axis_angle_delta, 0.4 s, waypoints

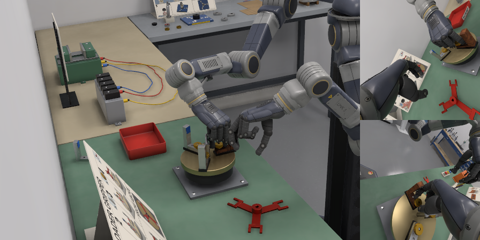R 480 171 960, 0 0 -100, -58 82 0, 2, tips 1 34 125, 28 58 126, 7 45 70, -10 41 62, -22 41 56. L 471 360 1042, 33 13 -93, -83 51 -23, 42, tips 15 -18 125, 24 -76 125, 6 -75 125, -10 -40 66, -21 -39 59. Base. Camera 921 1373 1673, -24 -87 -44, -95 30 -8

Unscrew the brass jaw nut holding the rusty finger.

right position: 0.0 0.0 0.0; rotation: -0.20 0.16 0.97 0.1; gripper: 1.5; thumb: 0.9 -0.8 0.0; index: -0.8 1.0 0.0; middle: 0.0 0.0 0.0; ring: 0.0 0.0 0.0; little: 0.0 0.0 0.0
left position: 0.0 0.0 0.0; gripper: 4.2; thumb: 0.0 0.0 0.0; index: 0.0 0.0 0.0; middle: 0.0 -0.1 0.0; ring: 0.0 0.0 0.0; little: 0.0 -0.1 -0.1
